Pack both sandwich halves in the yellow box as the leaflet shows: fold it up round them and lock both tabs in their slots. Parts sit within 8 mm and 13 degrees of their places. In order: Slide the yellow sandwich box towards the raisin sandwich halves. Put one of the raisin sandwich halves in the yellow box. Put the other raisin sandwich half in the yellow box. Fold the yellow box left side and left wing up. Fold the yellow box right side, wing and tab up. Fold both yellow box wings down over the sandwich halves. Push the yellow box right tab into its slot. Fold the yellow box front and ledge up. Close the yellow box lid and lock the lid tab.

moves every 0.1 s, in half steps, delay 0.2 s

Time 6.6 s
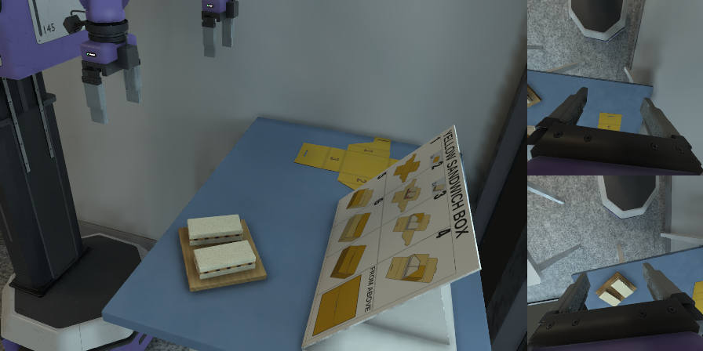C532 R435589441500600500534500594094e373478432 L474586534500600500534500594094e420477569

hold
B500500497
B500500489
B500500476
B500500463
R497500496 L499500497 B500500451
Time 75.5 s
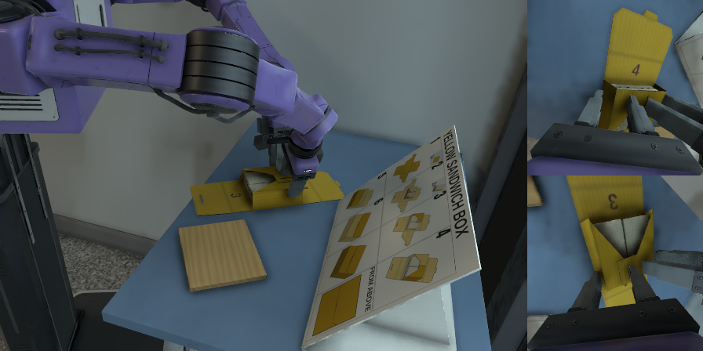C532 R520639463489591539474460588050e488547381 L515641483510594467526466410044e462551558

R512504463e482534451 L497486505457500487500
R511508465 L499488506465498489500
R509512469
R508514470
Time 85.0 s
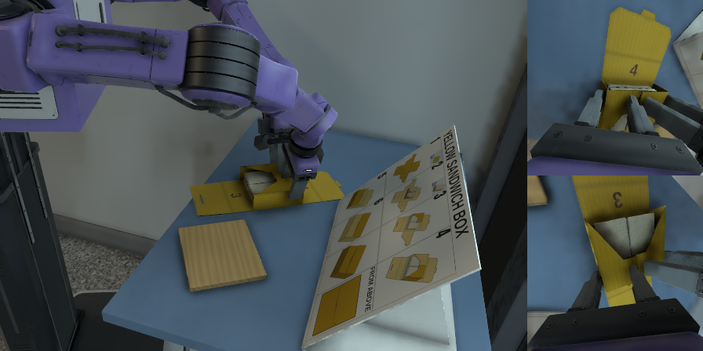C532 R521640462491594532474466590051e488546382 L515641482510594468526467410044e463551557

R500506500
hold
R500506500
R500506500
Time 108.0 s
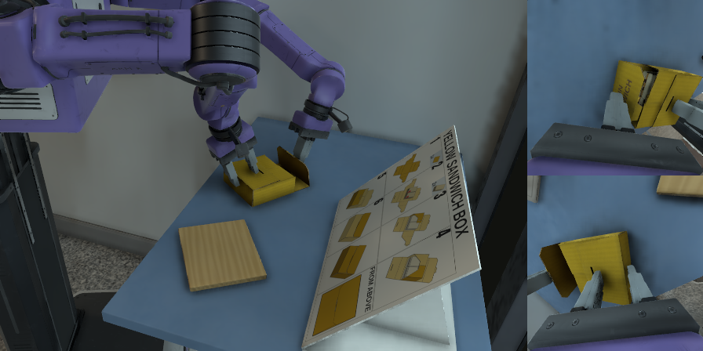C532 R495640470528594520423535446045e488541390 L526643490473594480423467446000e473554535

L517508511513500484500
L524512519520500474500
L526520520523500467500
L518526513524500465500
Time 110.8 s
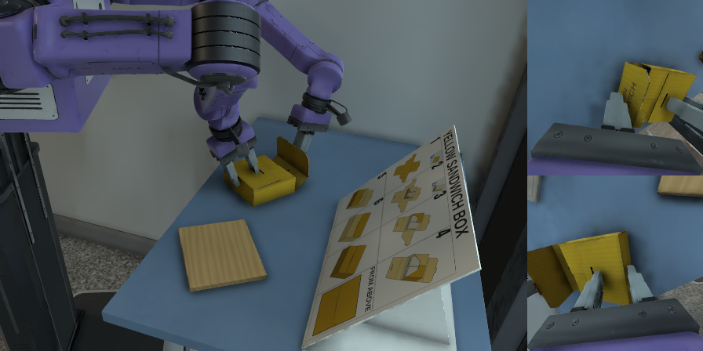C532 R495640470528594520423535446045e488541390 L526638491477596483422471444000e473550538

hold
L496506496494500508540
L488510492487500516540
L484514487483500525540
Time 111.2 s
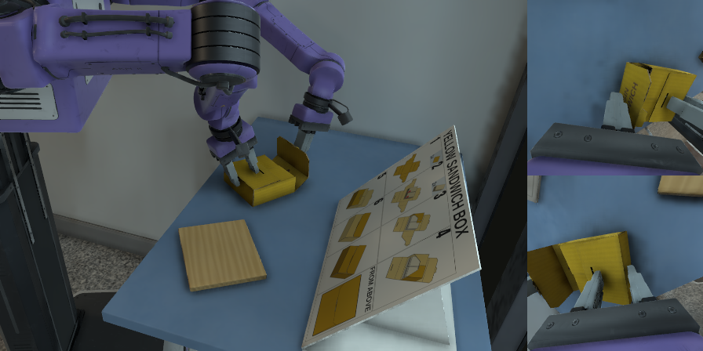C532 R495640470529594520423535446045e488541390 L526638491476596483422471445000e473550537

L480516486479500528523
L474512480479500528500
L468504475480500526500
L462494472486500520500
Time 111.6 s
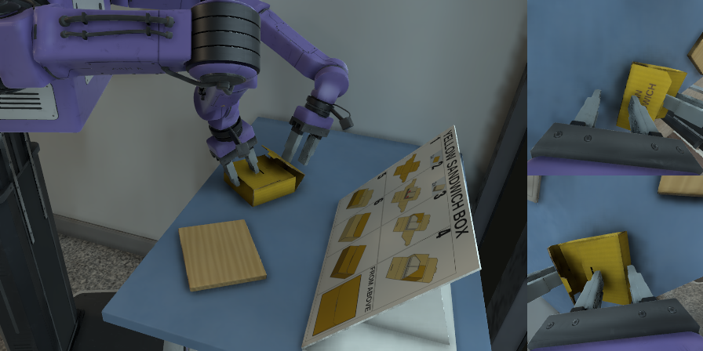C532 R495640470529594520423535446045e488541390 L524640489465590475426457448050e474554534

L462488472
L467486477
L471484481
L473486482
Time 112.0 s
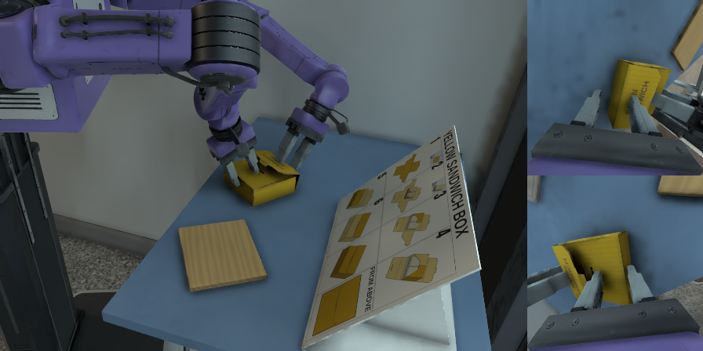C532 R495640470529594520423535446045e488541390 L519639485456584468431446451050e474557533

L473490482
L476494481
L482496487503500499500
R502500501 L490498493507500490500
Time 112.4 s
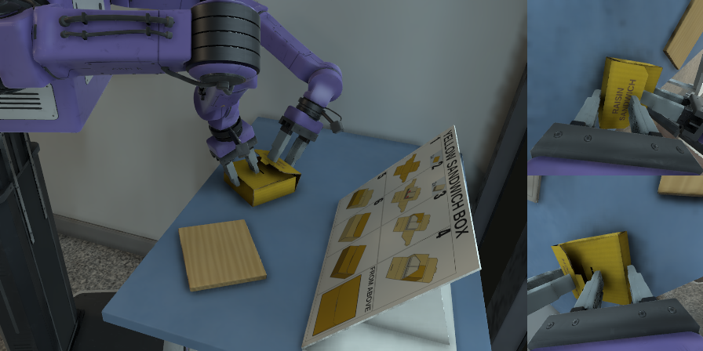C532 R495640470529594520423535446045e488541390 L514637483456584468431446451050e473555537

R502496501 L496502496514500480500
R502492501 L500504500519500471500e497462519
R500490500 L502504501522500469500
R500490500 L500504500517500475500
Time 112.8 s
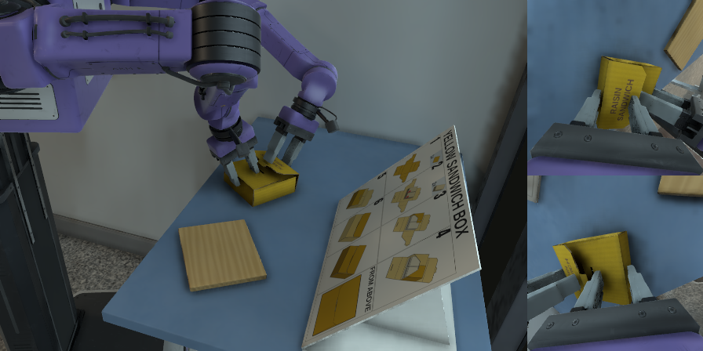C532 R495640470528594520423534446045e488541390 L513637481461588472429452449050e472553539

L496504498
L494504495
L494506495
L492506494
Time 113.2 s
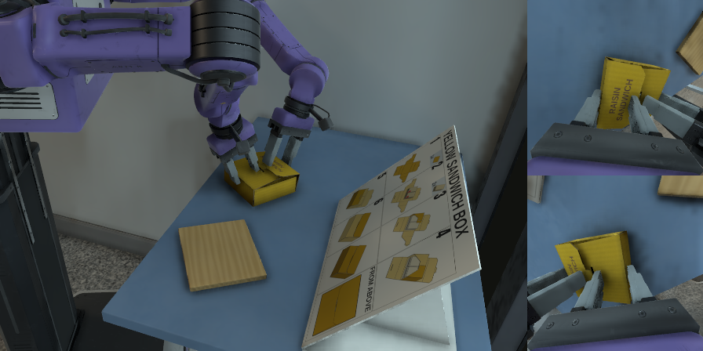C532 R495638470528594519423534446044e488540390 L513638481472594480423466446050e472548541

L492506494
L490504493
L489504495
L491504496
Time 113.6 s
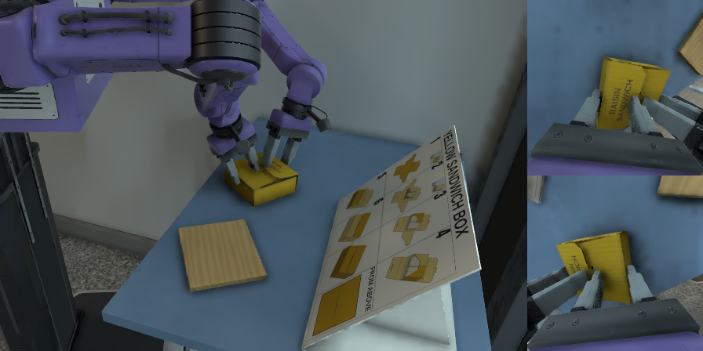C532 R495638470528594519423534446044e488540390 L512638481473594480423467446051e472547541

hold
hold
hold
hold
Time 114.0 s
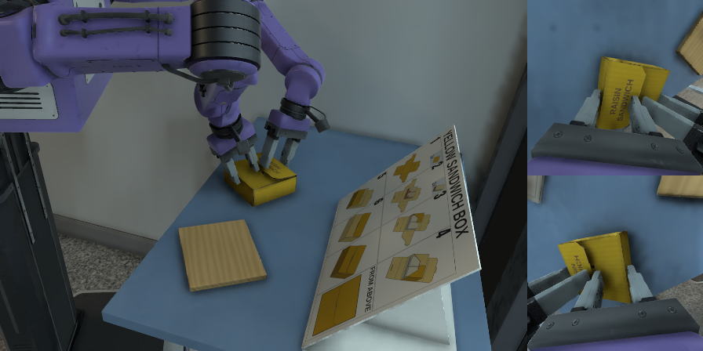C532 R495638470528594519423534446044e488540390 L511638480473594480423467445051e472547542

hold
hold
R502504501
R502506501 L498506499
R500508500
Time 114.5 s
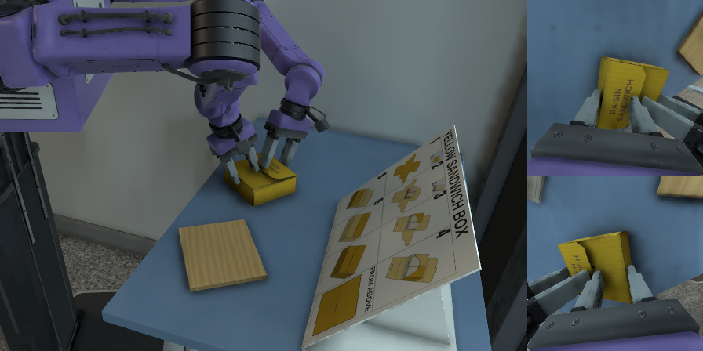C532 R495638470528594519423534446044e488540390 L511638480473594480423467445051e472547542

hold
L498506499
R502504501
hold
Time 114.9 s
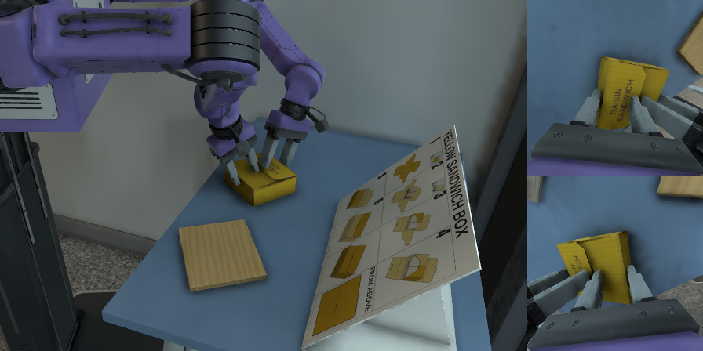C532 R495639470528594519423534446044e488540390 L511639480473594480423467445051e472547541

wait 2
L498508499
L498510499
L498512499
L498514499
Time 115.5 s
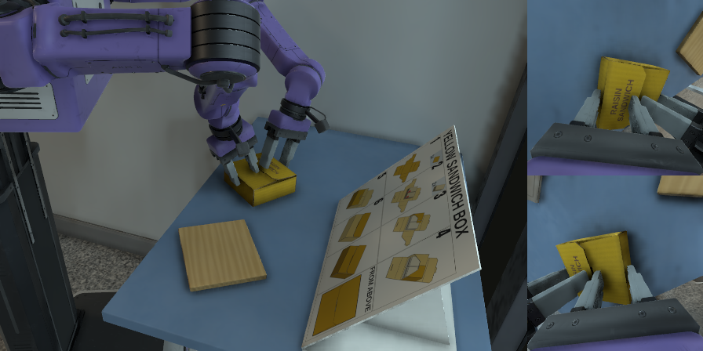C532 R495639470528594519423534446044e488540390 L511639480473594480423466445051e472548541

hold
L500512500
hold
L502510501
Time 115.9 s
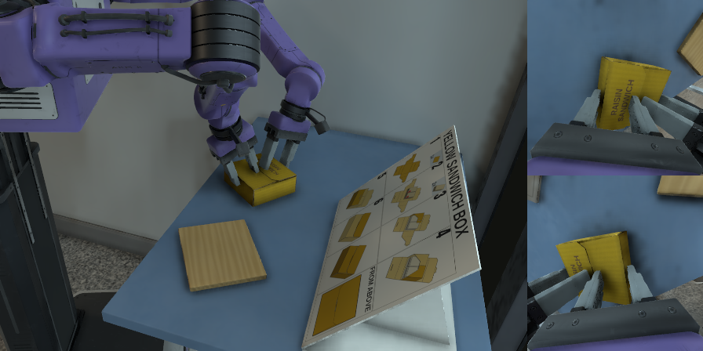C532 R495639470528594519423534446044e488540390 L511639480473594480423466446051e472548541

L504508502
hold
hold
hold
hold
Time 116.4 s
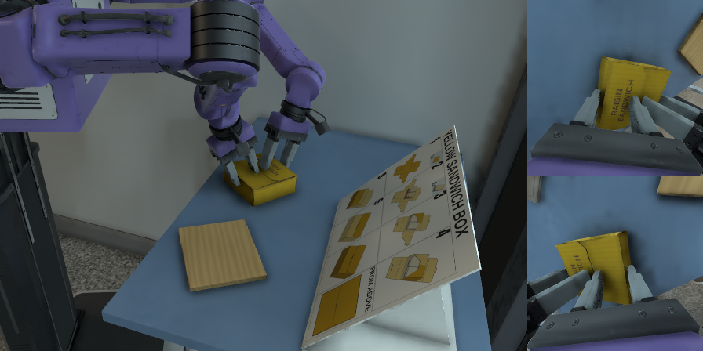C532 R495639470528594519423534446044e488540390 L511640480472594480423465446051e472549541

hold
R503500499
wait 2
R497490496499500502500 L506498505502500496500
R494476490497500505500 L510484507505500494500
R490448479492500512500e494458481 L514458512509500487500
R488420467486498520500e489442468 L511430514515500479500
R492400449483498525500e483430449 L502402519519500471500
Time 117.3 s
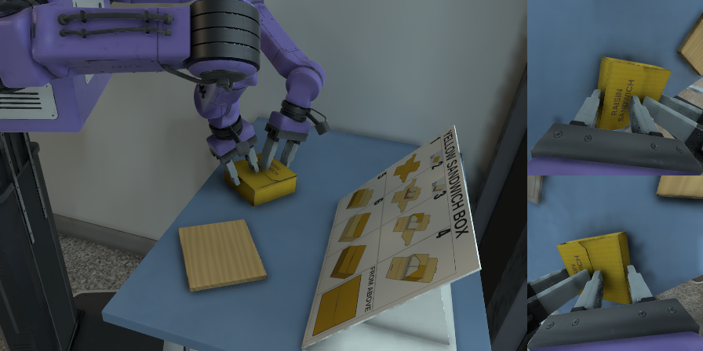C532 R495638469528594519423534446044e488539390 L512639481473594480423466446050e472548541

R499394435481498529500e479432440 L491390522522500469500
R506408434483500525500e479446440 L487398522521500472500
R509426442486500520500e481462448 L483416521518500478500
R506454461491500513500e488478467 L488446514
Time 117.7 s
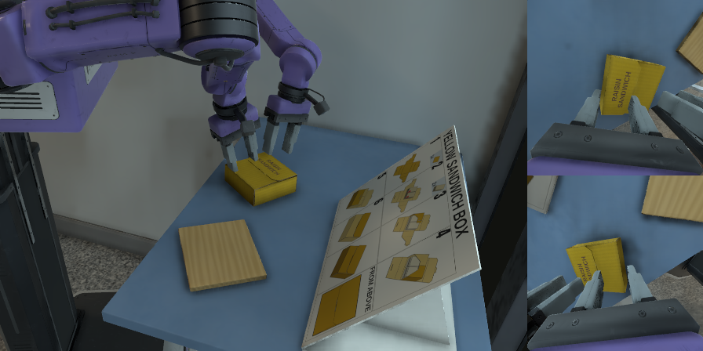C532 R494626463518598512420522444044e486530383 L513627483485598488420481443050e470537545

Re493488483
hold
hold
hold
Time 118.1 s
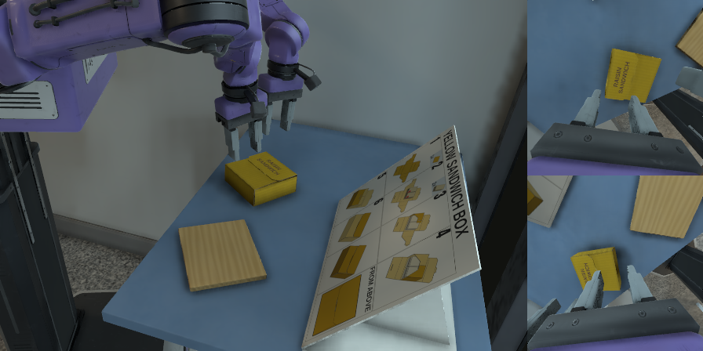C532 R495617456510599507419512443044e484525377 L511617485495600495419493442050e466527548

hold
hold
hold
hold
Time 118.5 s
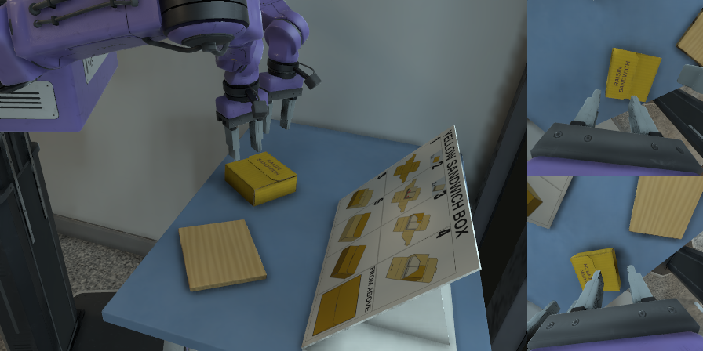C532 R495616455509599506419511443044e484525376 L511616486495600496419493442050e466527548

hold
hold
hold
hold
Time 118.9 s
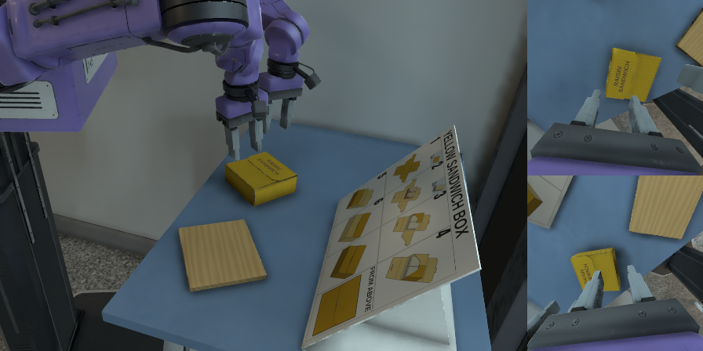C532 R495616455509599506419511443044e484525376 L511616486495600496419493442050e466527548

hold
hold
hold
hold
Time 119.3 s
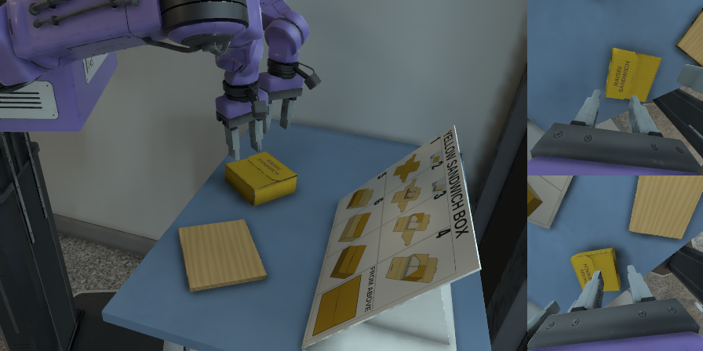C532 R495616455509599506419511443044e484525376 L511616486495600496419493442050e466527548

done
